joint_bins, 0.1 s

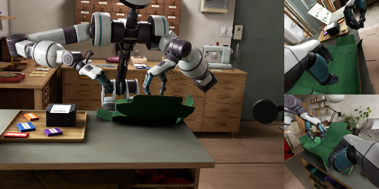R joints 34 79 -20 133 69 -28 49, 569 -213 976, 6 64 -77, 97 15 20, 0, tips 22 48 154, 29 65 155, 6 66 154. L joints 81 24 -41 100 69 -86 -17, 724 -18 990, 1 -1 -100, -31 95 -1, 55, tips 21 -20 153, 30 -95 155, 6 -96 155. Torso joints 435. Base. Camera 2173 -510 1361, -93 27 -24, 27 96 6

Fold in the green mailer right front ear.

113 131 137 130 110 134 151 0 128 133 126 128 124 126 128 127 127 125 128 127 128 126 131 126 118 128 128 128 128 128 128 128 128 128 128 128 128 128
